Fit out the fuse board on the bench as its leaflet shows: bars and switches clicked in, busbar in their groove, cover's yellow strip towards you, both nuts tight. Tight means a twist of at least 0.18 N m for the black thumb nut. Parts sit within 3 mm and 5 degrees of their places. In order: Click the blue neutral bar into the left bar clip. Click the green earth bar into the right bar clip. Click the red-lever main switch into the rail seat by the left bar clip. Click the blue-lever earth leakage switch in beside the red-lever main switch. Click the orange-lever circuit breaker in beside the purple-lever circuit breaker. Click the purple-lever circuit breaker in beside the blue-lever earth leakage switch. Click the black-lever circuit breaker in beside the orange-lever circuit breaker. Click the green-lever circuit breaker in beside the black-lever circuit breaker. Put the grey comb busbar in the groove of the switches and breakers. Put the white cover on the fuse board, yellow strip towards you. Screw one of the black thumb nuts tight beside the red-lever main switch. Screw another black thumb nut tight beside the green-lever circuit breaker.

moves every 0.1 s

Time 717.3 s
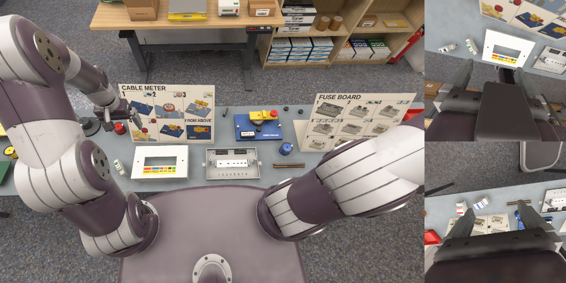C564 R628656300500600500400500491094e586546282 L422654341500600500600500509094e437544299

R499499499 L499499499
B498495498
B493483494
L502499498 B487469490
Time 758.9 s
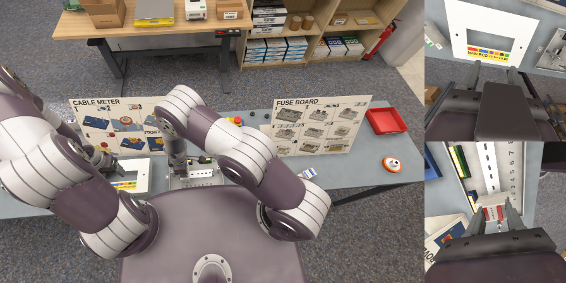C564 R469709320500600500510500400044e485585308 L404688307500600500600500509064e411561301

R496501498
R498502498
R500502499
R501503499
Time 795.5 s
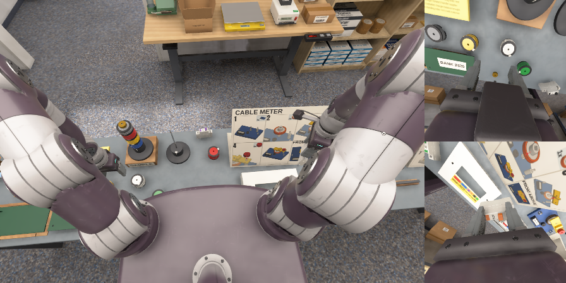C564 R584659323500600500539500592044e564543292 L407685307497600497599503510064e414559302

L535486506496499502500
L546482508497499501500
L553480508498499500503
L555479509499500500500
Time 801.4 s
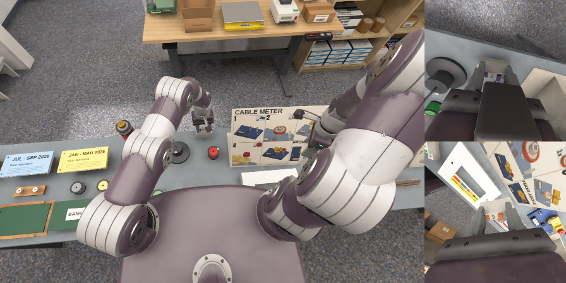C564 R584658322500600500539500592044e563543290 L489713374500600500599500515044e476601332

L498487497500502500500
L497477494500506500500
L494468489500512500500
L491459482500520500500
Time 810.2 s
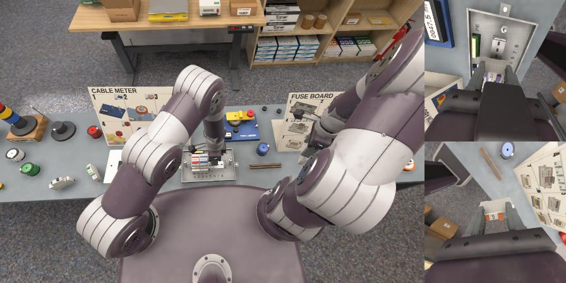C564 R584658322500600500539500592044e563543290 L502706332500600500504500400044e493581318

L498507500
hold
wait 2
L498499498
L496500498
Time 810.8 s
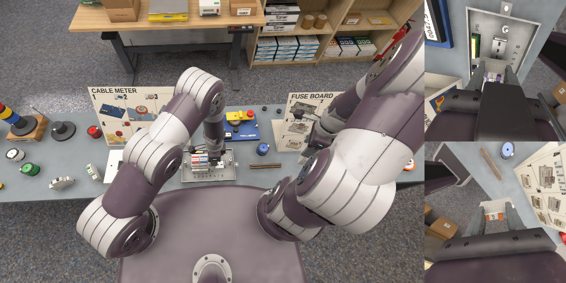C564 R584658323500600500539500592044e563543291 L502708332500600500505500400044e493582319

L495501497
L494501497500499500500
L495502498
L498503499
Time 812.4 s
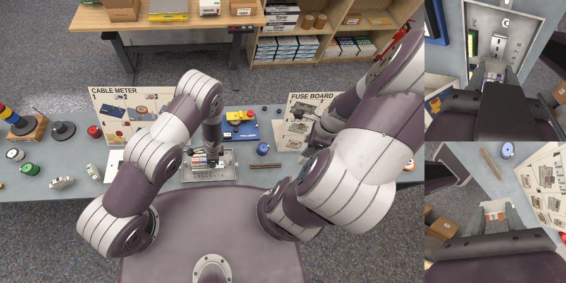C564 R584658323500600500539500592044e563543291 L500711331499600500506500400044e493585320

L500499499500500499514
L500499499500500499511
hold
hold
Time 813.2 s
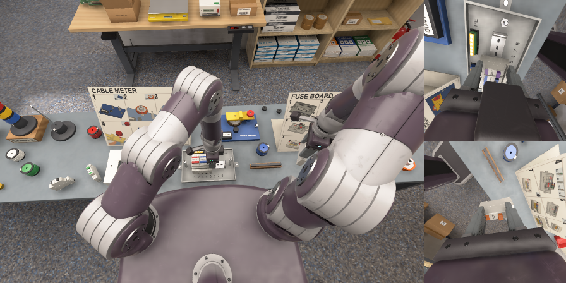C564 R581659323500600500530500595044e562543291 L500707331500600500506500400055e492581319

R478507510500471500500 L482470499500494500500
R474509513501464500500 L468474499500489500500
R472510515501460501500 L455482499500485500500
R471511515500459501500 L445492499500482500500
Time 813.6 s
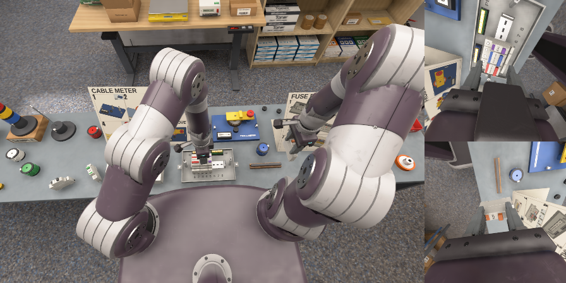C564 R571664328500600500479500598044e558545297 L487696331500600501520501402055e482570319

R471511515500459500500 L439498498499480500500
R471512515501459500500 L436499499500479500500
R470512514501458501500 L435498500500478501500
R470511510500458501500 L435498499500478501500
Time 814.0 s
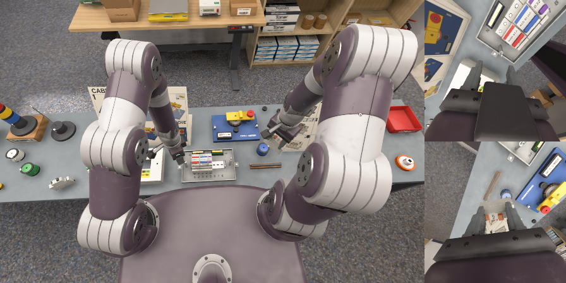C564 R559669335501600500426501567044e553549304 L461695330500600500549500413055e460569324

R470511506500458501500 L435498498500478501504
R468511501501458501500 L435498496500477501500
R467510497501458501500 L437499493500478501500
R468510494500458500500 L439501488500478500497
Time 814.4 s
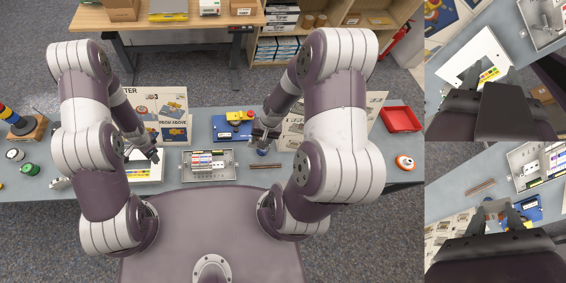C564 R546675336500600500401500510044e546553309 L433694329500600500575500434059e435568321

R470510494500460500500 L442502486500479500500
R474509496500466501500 L450502487501482500500
R479508496500471501500 L458502489501485501500
R480507497500472501500 L459501489500485501500
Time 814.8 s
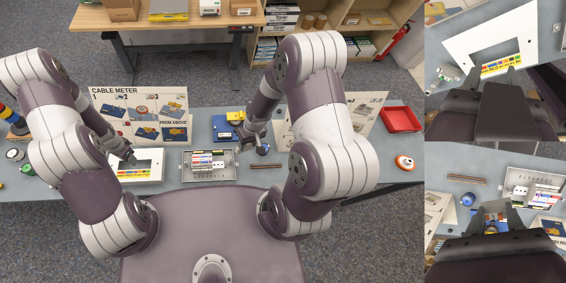C564 R536678335501600500407500464044e539556311 L413695326500600500589500454056e417569315

R476509496500467501500 L450500488500482501500
R471511495500461500500 L439500487500479500504
R469512495500458500500 L435499487500478500500
R469512495500459501500 L436499487500478501500
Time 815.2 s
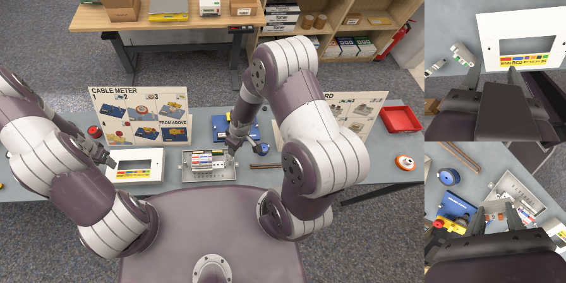C564 R523684333501600500444500417044e529560313 L387695320501600500599499484060e401571305

R470513496500460501500 L436499487500478501497
R473517496500464501500 L437498487499478501500
R477525495500472501500 L437498486499478501500
R482531496501480501500 L436499487500478502500
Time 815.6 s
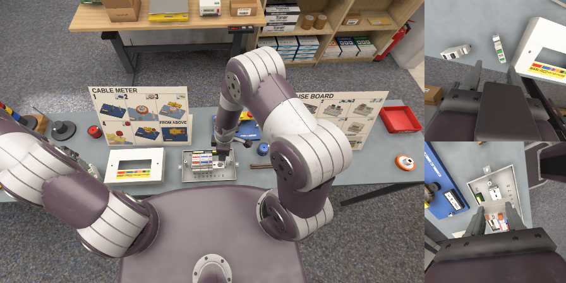C564 R511692331501600499494499400044e519568315 L359695314501600500598499517057e389578295

R487533497501489501500 L439501488500479502500
R492531498500495501500 L445504489500481501500
R496524499 L457508491500485501505
R499515499 L471511493500489501500
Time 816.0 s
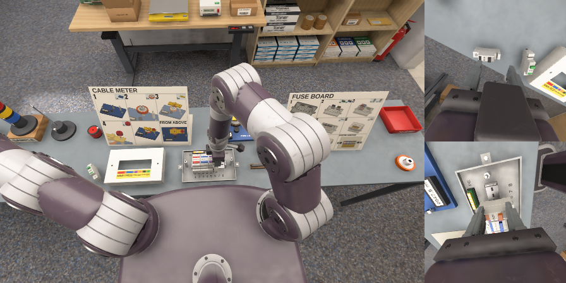C564 R506706331500600499506499400044e514580319 L336697310501600500590499544061e382591289

R501506499 L485511496500494501500
L494509498500498501497
L499505499
hold
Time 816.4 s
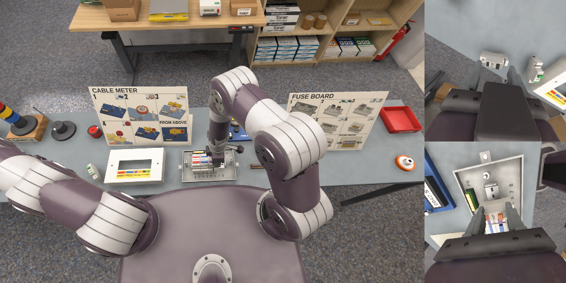C564 R506707331500600500505500400044e514582319 L332701309501600500588499548059e380598288

hold
hold
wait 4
L502498500
L503498499
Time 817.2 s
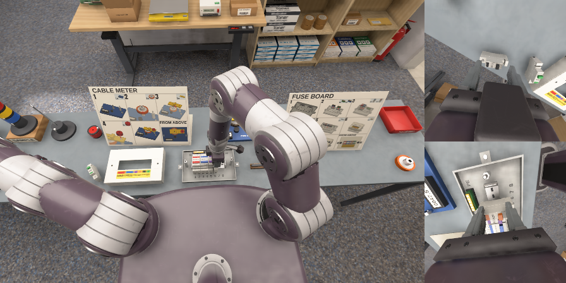C564 R506707331500600500505500400044e514582319 L332701309501600500588500548059e380598288

L502498499
hold
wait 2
R499500500
R497501500
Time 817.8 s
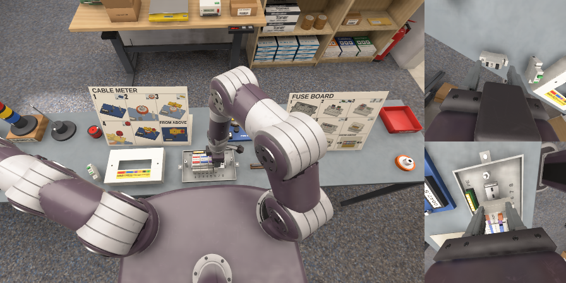C564 R506707331500600500505500400044e513582319 L332701309500600500588500548059e380597288

R497502500
R498503500
R499504500501500501500
R500505500
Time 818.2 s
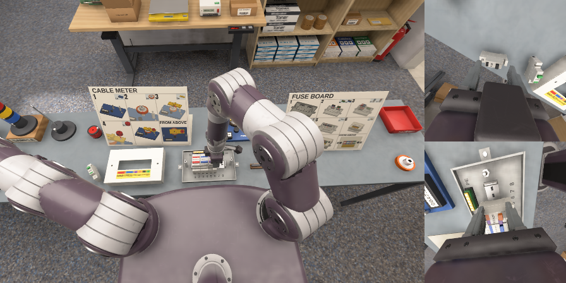C564 R505709331500600500505500400044e512583319 L332701309500600500588500548059e379597288

R500505499 L501499499
R500505499
R500506498
R499507498
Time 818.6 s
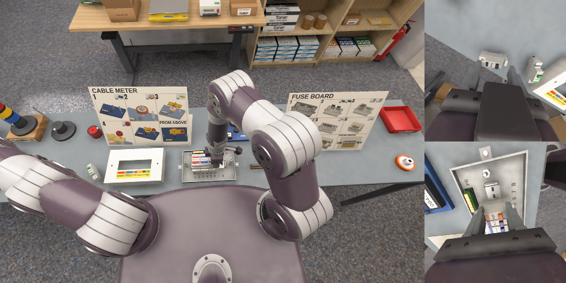C564 R505711331499600500505500400044e512585320 L332701309500600500588500548059e379598288

R500499499
hold
hold
hold
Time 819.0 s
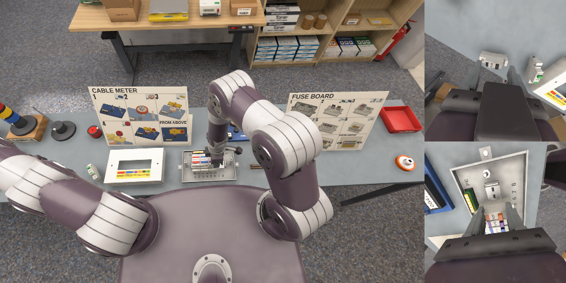C564 R505711331499600500505500400044e512585320 L332701309501600500588500548059e380597288

R499499498
hold
R501499499
hold
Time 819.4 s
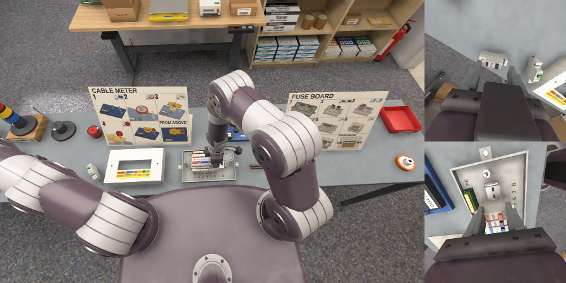C564 R505711331499600500505500400044e512585320 L332701309500600500588500548059e379597288

hold
hold
hold
hold
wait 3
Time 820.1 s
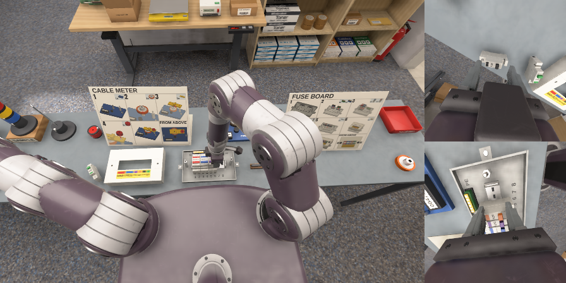C564 R505711331499600500505500400044e513585320 L332701309500600500588500548059e380597288

R501499499500500500514
R501499499500500500511
hold
hold
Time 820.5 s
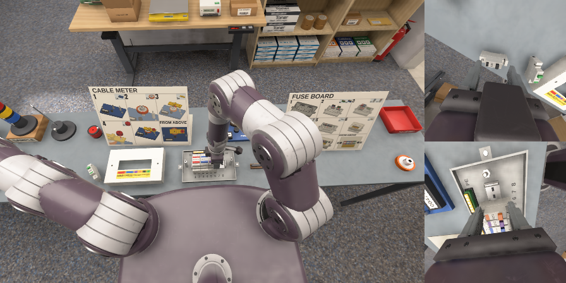C564 R505711331500600500505500400055e513585320 L332701309501600500588500548059e380597288

R501496499 L501501499
R500489498 L501508498
R502480498 L501513498
R508472499 L501515497500499501500
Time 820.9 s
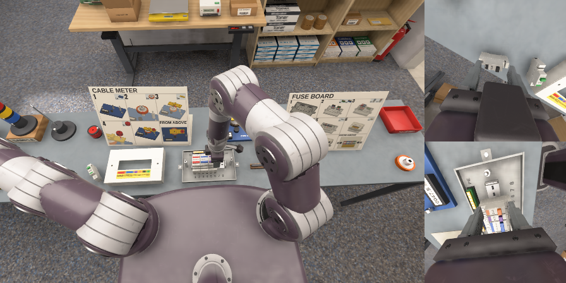C564 R505706331499600500505501400055e514581318 L332705309501600500588500548059e379601288

R519471502 L501514497
R533476506 L502513498
R547484509 L502511499
R558492511 L502508500
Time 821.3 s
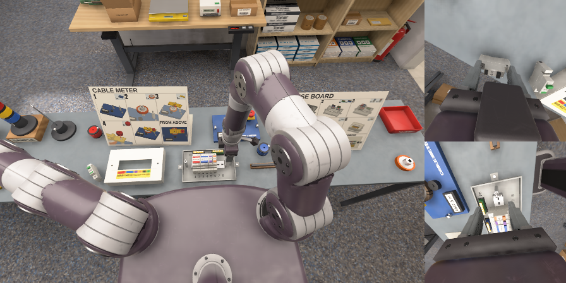C564 R521696335499600500505500400055e525571319 L332712308500600500587500549059e379606288

R564497509 L501504500501500500460
R565499506500500499500 L501501499501500500460
R563499501 L501499498500500500460
R556499497 L501499499500500500490
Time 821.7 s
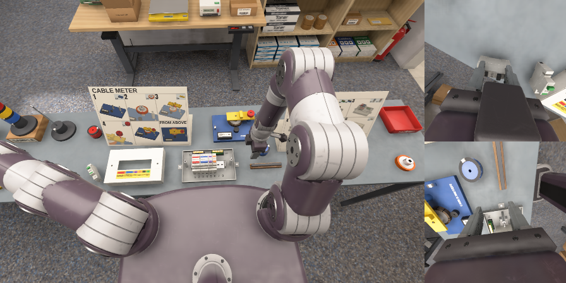C564 R547695337499600500505500400055e545570321 L332712308500600500587500549044e379607288

R545499494 L500499499500500500490
R532500495 L500499499500500501490
R520500497
R509500498 L501499500500500500500
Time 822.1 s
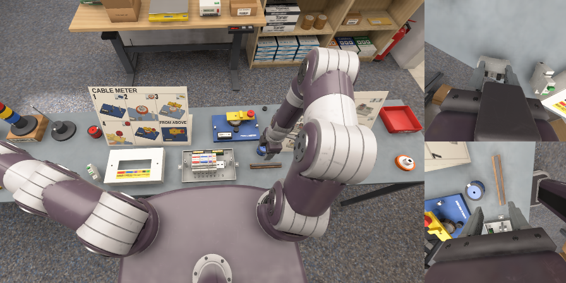C564 R559695336499600500505500400055e556570320 L332712308500600500587500549044e378607288

R504500499500500499500
R502500499
L501499499
hold
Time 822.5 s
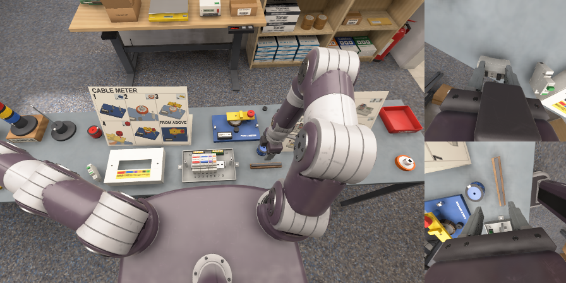C564 R559695336500600500505500400055e557570320 L332712308500600500587500549044e379608288

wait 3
R502499499
hold
R501500499
hold
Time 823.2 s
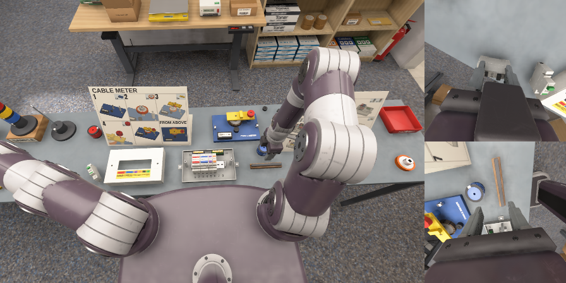C564 R559695336500600500505500400055e557570320 L332712308500600500587500549044e379607288

hold
L501493500
L501485500500501500500
L502471500
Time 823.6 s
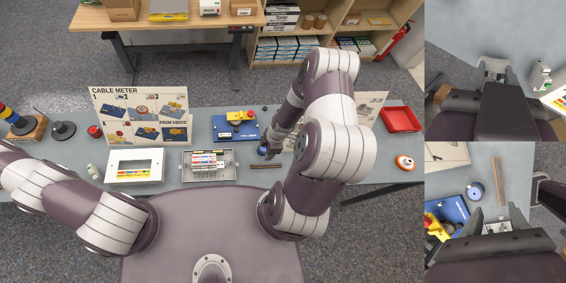C564 R559695336500600500505500400055e557570320 L332710309500600500587500548044e379605288

L504460499500501500500
L512457501500504499500
L523460503500507499500
L537470506500511500500
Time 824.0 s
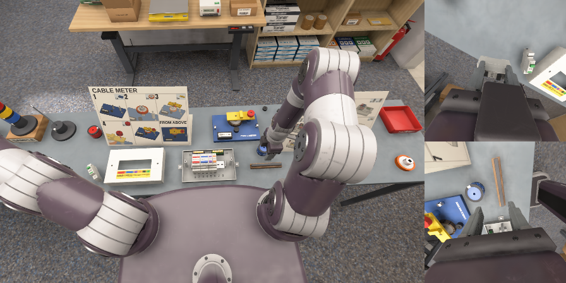C564 R559695336500600500505500400055e557570320 L339692310499600501591500541044e382587289

L550483508500515499500
L558490510499518499500
L563493511499520499500
L564495510500521499500
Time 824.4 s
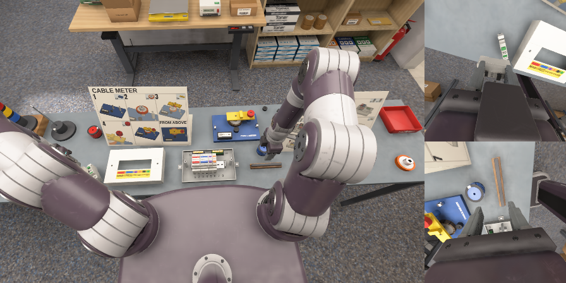C564 R559695336500600500505500400055e557570320 L364688315499600500599501515044e392572294

L563496509500521499500
L563495510500520499500
L564495510500520499500
L564497510500520499500
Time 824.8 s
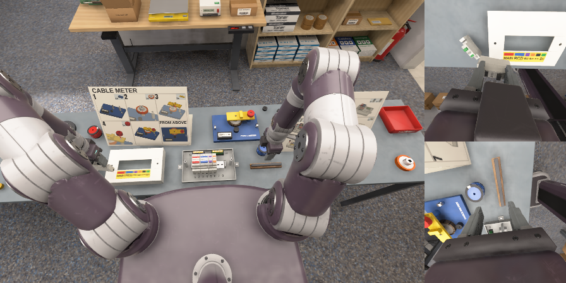C564 R559695336500600500505500400055e556570320 L390687320499600500599501485044e405564302

L562499510500520499500
L562500510500521499500
L565499510500521499500
L565497510500520499500
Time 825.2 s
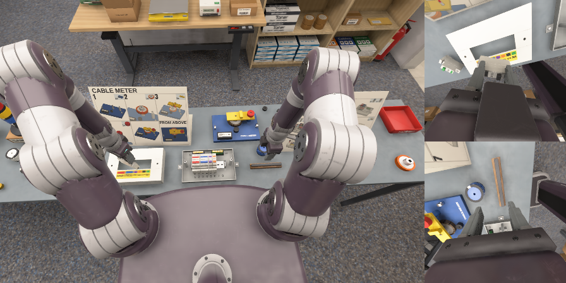C564 R559695336500600500505500400055e556570320 L414687324499600500591501459044e422561311

L564495510500520499500
L565495508500521499500
L567495506500521499500
L566495505500520499500
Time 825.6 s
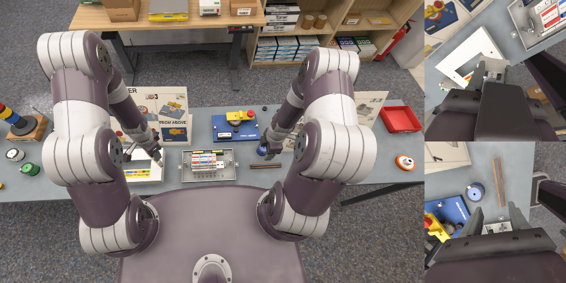C564 R559695335500600500505500400055e556570320 L445685328500600500572500431044e443559316

L566496505500520499500
R500499499 L566497504500521499500
L566497503500520500500
L566496501500520500500
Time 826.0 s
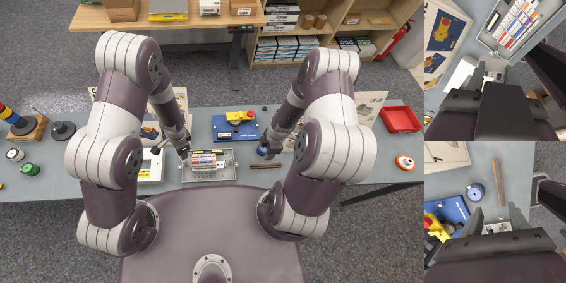C564 R559695335500600500505500400055e556570320 L473684330499600500548501412044e466559315

L565496501500521499500
L564496500500520498500
L563497499500520498500
L556503498500518499500
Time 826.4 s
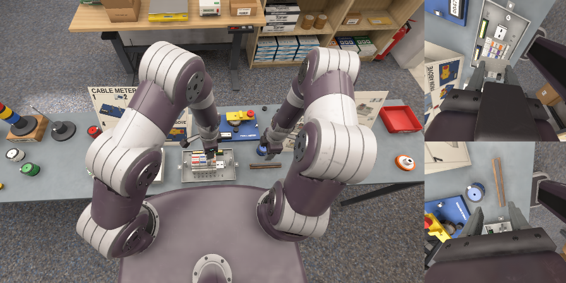C564 R559695336500600500505500400055e556570320 L497683331499600500524500403044e484561309

L547511498500516499500
L531523498500511499500
L517533499500507499500
L505538499
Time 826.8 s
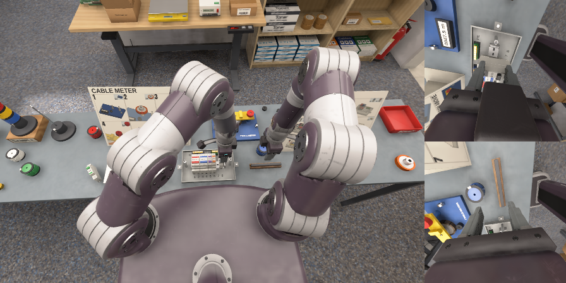C564 R559695336500600500505500400055e555570320 L512695331499600500506500400044e495571310

L498538499
L496529499
L497518500
L497509499
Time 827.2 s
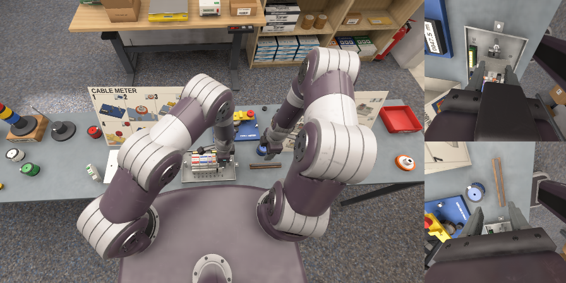C564 R559695335500600500505500400055e556570320 L511706330500600500506500400044e497582313

hold
L499499499
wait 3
L498500499
hold
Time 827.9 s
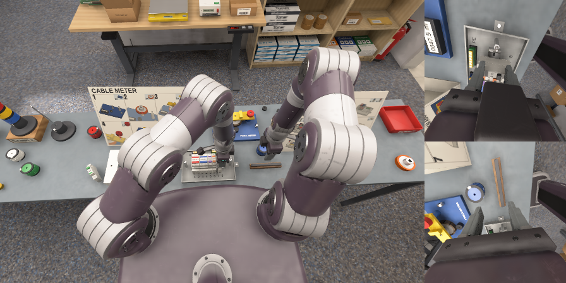C564 R559695336500600500505500400055e556570320 L511707331500600500506500400044e497583314

Le501498505
hold
hold
L498499499
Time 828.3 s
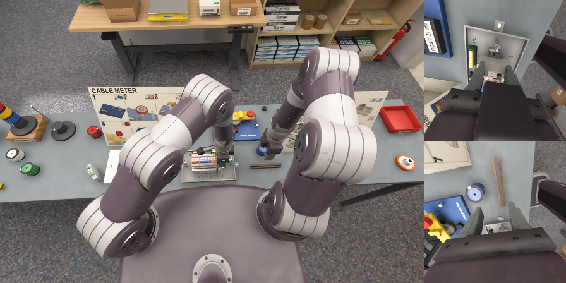C564 R559695336500600500505500400055e556570320 L510707331500600500506500400044e497583314

L497500500
L495500502500501500500
L495501502
L497502500
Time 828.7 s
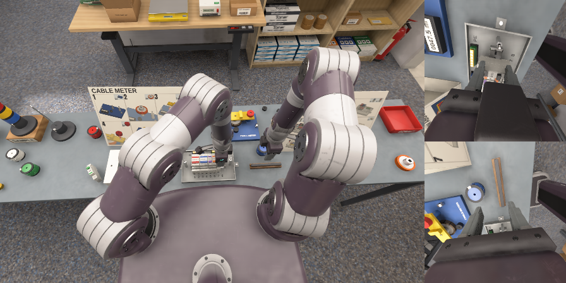C564 R559695336500600500505500400055e556570320 L509708331500600500505500400044e497583315

L499503499
L500504499
L500504499
L499504499
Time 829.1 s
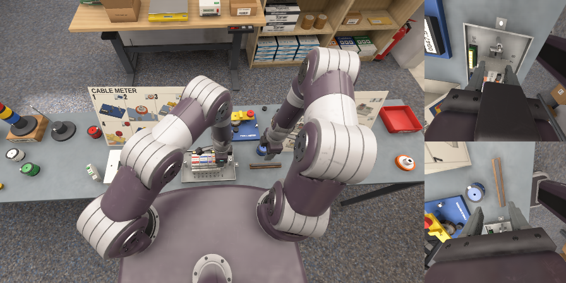C564 R559695336500600500505500400055e556570320 L509710331500600500505500400044e497585315

L499504499
L499504498
L499504498
L499506498
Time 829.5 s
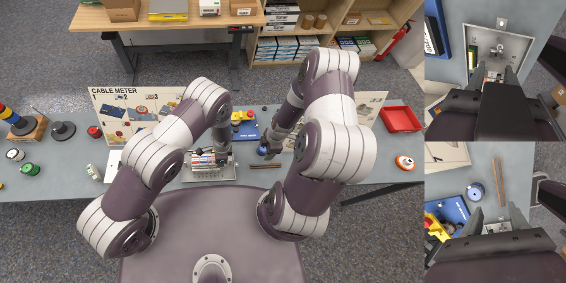C564 R559695336500600500505500400055e556570320 L509711332500600500505500400044e497586316

L499507498
L499499499
hold
hold
